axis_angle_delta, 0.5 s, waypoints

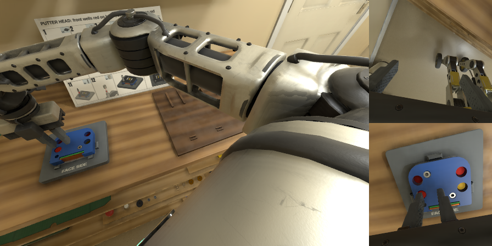R 509 48 65, 1 0 -100, -37 -93 0, 24. L 310 342 224, 0 0 -100, -7 -100 0, 110. Base. Head -44 51. Camera 95 -52 432, 46 -44 -78, -69 -72 0

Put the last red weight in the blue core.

right position: -3.1 -14.2 0.3; rotation: -0.23 -0.74 -0.63 2.7
left position: 0.0 -0.1 0.0
base: 0.0 0.0 0.0
head: 0.2 -0.1
